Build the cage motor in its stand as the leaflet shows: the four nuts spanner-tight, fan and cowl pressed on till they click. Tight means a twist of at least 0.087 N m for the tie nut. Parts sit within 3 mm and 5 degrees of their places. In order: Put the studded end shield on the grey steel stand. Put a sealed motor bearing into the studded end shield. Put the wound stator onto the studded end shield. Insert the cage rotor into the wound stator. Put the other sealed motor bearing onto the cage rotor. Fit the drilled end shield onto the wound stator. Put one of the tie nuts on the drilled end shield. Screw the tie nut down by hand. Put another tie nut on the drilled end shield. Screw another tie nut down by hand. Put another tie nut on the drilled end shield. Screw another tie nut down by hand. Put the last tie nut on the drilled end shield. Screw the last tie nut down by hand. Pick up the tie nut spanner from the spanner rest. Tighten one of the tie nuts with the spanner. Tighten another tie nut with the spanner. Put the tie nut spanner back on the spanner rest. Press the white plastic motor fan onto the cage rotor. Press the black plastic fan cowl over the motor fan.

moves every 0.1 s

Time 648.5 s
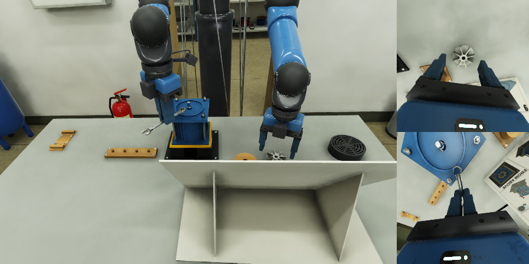C539 R476589375501600500570499429010e465537454 L552623376499600499590500455076e562538451

R491501501
R495500501
R498499501
hold
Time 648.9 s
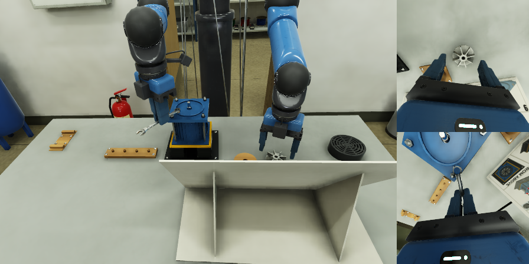C539 R472589375500600499570499429010e464538455 L552623376499600499590500455076e562538451

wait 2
R499500500
R498499501
R497499501
R495500501500501500500
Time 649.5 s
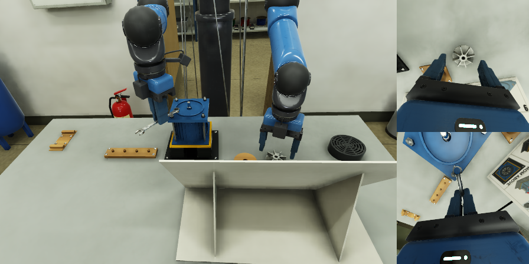C539 R472589375500600499570499429010e463538455 L552623376499600499590500455076e562538451

R493500501
R492501502500501500500
R492501502
R495503501
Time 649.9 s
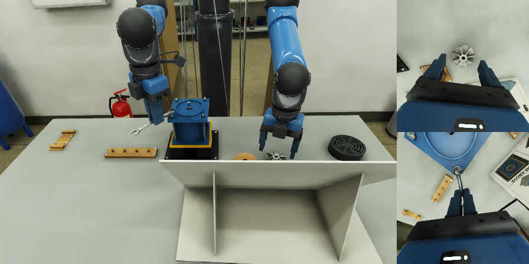C539 R468590376500600500569499428010e462538456 L552623376499600499590500455076e562538451

R498505500
R500505500
R500504500
R500503500
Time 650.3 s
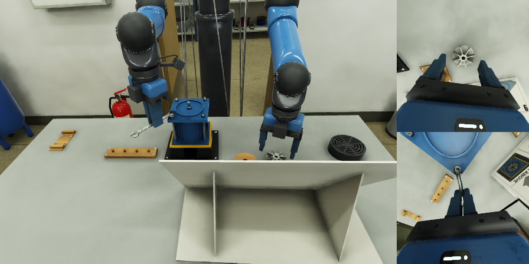C539 R468592376500600500569500428010e462538456 L552623376499600499590500455076e562538451

R500502500
hold
hold
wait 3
R500501500
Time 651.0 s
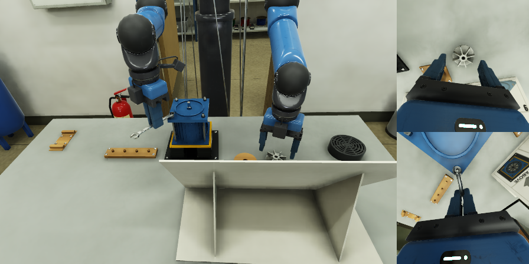C539 R468593376500600500569499428010e462538456 L552623376499600499590500455076e562538451

hold
R500501500
hold
R500502499
hold
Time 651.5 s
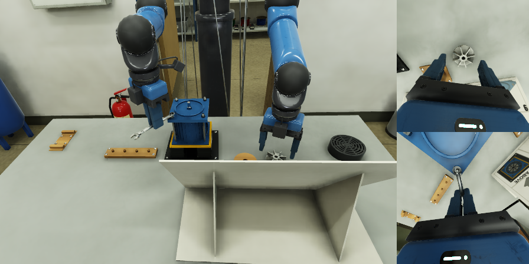C539 R468593376501600500569500428010e462538455 L552623376499600499590500455076e562538451

hold
R501502499499498500500
R502502497499494500500
R503502497500490501500
